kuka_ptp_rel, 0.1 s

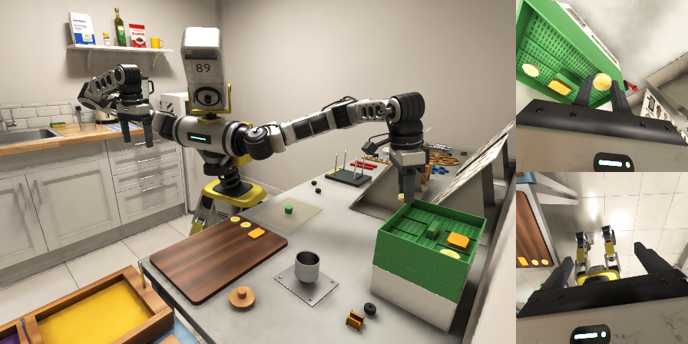R joints 122 37 -78 118 -51 103 -92, 281 -111 262, 0 0 -100, 0 -100 0, 110. L joints 59 130 -57 85 -82 97 -106, 103 683 204, -7 17 -98, -92 -38 0, 32. Torso joints 351. Base. Camera 809 716 486, -78 -51 -35, -55 83 0

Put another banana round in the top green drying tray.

L: PTP_REL {A1 -1.10, A2 -2.15, A3 0.49, A4 -6.31, A5 -0.66, A6 -0.55, A7 -6.19}
L: GRIP(27.0)
